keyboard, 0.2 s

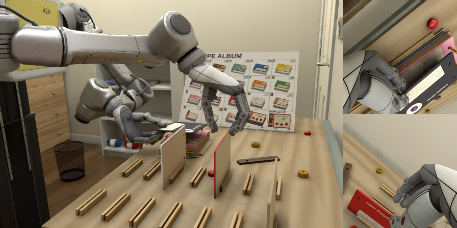R 110 206 667, 1 100 0, 96 -1 -28, 24, tips 15 30 134, 25 71 135, 6 71 135, -11 72 131. L -36 271 879, 93 -3 -36, -3 -100 0, 0, tips 17 -42 134, 25 -57 135, 6 -56 134, -11 -53 132. Base. Camera 1198, -1 25 97, 100 4 0

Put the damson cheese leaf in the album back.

R> x1
